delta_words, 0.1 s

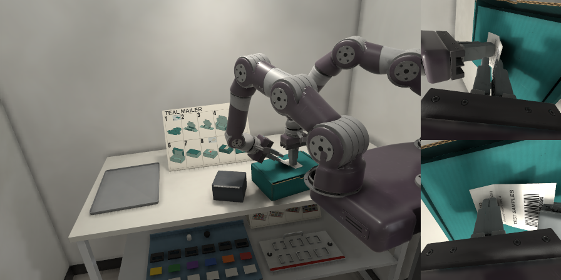R 293 567 984, 1 100 0, -95 0 -32, 0. L 226 527 962, 78 57 27, -54 82 -19, 9. Base. Camera 659, -4 41 91, 100 9 0

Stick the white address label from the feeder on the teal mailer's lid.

R right 1 down 8 away 1 tipaway 0 open 5 L left 5 up 3 away 1 tipnear 3 cw 4 tipright 1 open 1 B500500500
